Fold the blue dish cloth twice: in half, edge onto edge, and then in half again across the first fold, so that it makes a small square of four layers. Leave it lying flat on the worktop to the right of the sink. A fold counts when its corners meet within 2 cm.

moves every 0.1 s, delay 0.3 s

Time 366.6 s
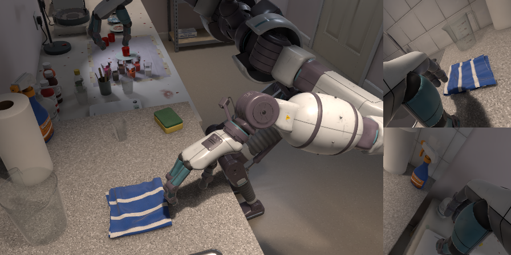C540 R442615501500600500404500472052t521522653i529594655m506594654e436574619 L502656382478597488577525559079t521485653i530384655m506386655e647641413

L490498501504481495500t500499500i500510500m500505500
L489498500505482495500i500500499m500501500
L489498500505482495500t501488499i500505500m500504499
L489499500505481495500t500500499i500502500m500502500
L490499501504481496500t500499500m500502500
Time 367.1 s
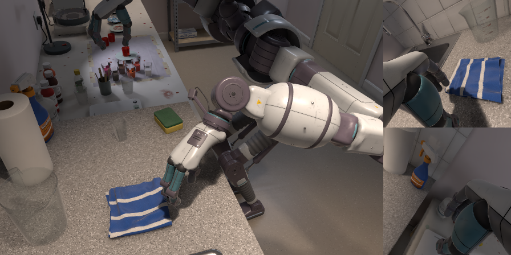C540 R442615501500600500404500472052t521522653i529594655m506594654e436575619 L498655383488599492554513583064t521484653i530398655m506400655e633634403

L490499501504482495500t500505500i500502500
L490501500505482495500
L489503499505483496500
L487510499503489497500
L487515499501495498500
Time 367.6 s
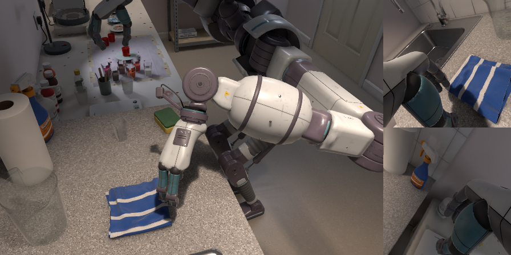C540 R442615501500600500404500472052t521522653i529594655m506594654e436575619 L493654383497600498525502597059t521481653i530401655m506402654e615628394

L492512499
L497505500
hold
hold
L498505501500503500500
